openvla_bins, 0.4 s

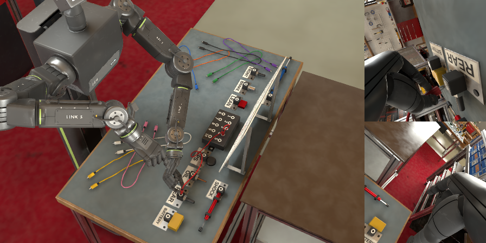R -87 115 1198, 3 62 78, 88 35 -31, 61, tips 13 -11 103, 13 89 104, 5 37 63, -9 34 56, -18 32 50. L -8 253 1493, 57 82 -6, 77 -51 38, 2, tips 14 -28 105, 14 -49 105, 6 -38 56, -8 -35 51, -18 -34 45. Base. Camera 1381, -3 -63 -78

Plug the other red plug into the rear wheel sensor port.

128 128 128 128 128 128 192 128 128 128 128 128 128 128 128 128 128 128 128 128 128 128 128 130 130 128 128 128 1 128 128 128 128 128 128 128 128 128 128 128 128 128 128 128 128 128 128
